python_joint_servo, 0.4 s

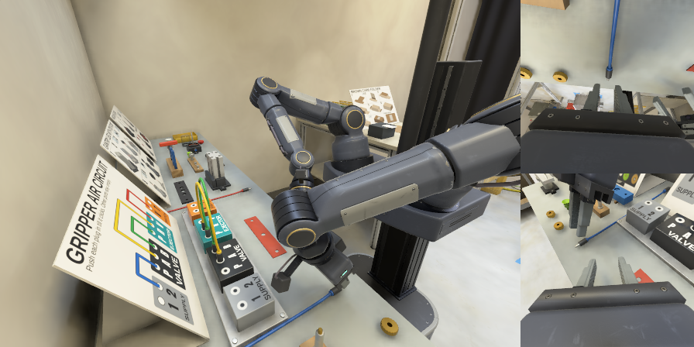R joints 12 64 40 114 21 -24 95, 476 98 58, 44 68 -59, 84 -54 0, 40. L joints 21 60 34 70 139 -95 27, 479 222 57, -52 -2 -86, 5 -100 0, 26. Torso joints 495. Base. Camera 772 477 468, -40 -81 -42, -89 45 -4
right.servo_j([0.205, 1.110, 0.690, 1.998, 0.364, -0.411, 1.659])
right.gripper.move(0.040)
left.servo_j([0.361, 1.047, 0.599, 1.226, 2.433, -1.655, 0.470])
left.gripper.move(0.026)
torso.move(0.495)
base.move(0.000, 0.000, 0.000)

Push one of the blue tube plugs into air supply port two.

left.servo_j([0.366, 1.097, 0.581, 1.219, 2.411, -1.611, 0.469])
